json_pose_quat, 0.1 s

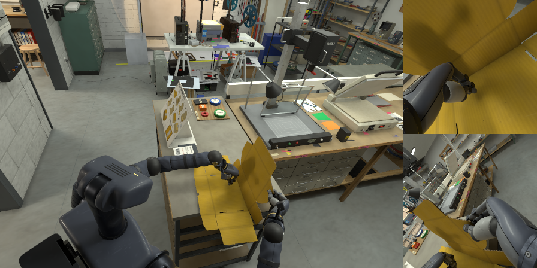R 635 -259 1063, 56 80 -24, 80 -59 -9, 0, tips 16 39 123, 21 51 126, 2 49 125, -12 48 122, -26 48 109. L 664 -40 902, 0 0 -100, -82 57 1, 0, tips 16 -58 118, 22 -44 122, 6 -50 125, -12 -45 119, -27 -53 110. Base. Camera -61 -377 1860, 61 48 -63, 66 -75 8
{"right": {"position": [0.635, -0.259, 1.063], "rotation": [0.310, -0.713, -0.332, -0.534], "gripper": 0.000, "thumb": [0.016, 0.039, 0.123], "index": [0.021, 0.051, 0.126], "middle": [0.002, 0.049, 0.125], "ring": [-0.012, 0.048, 0.122], "little": [-0.026, 0.048, 0.109]}, "left": {"position": [0.664, -0.040, 0.902], "rotation": [0.001, 0.461, -0.887, -0.003], "gripper": 0.000, "thumb": [0.016, -0.058, 0.118], "index": [0.022, -0.044, 0.122], "middle": [0.006, -0.050, 0.125], "ring": [-0.012, -0.045, 0.119], "little": [-0.027, -0.053, 0.110]}, "base": [0.000, 0.000, 0.000]}

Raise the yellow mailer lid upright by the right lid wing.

{"right": {"rotation": [0.311, -0.713, -0.332, -0.534], "thumb": [0.018, 0.078, 0.100], "index": [0.018, 0.027, 0.114], "middle": [0.005, 0.042, 0.122], "ring": [-0.011, 0.043, 0.120]}, "left": {"position": [0.669, -0.045, 0.886], "rotation": [-0.001, 0.462, -0.887, 0.000], "thumb": [0.021, -0.082, 0.101], "index": [0.019, -0.028, 0.113], "middle": [0.005, -0.039, 0.119]}}
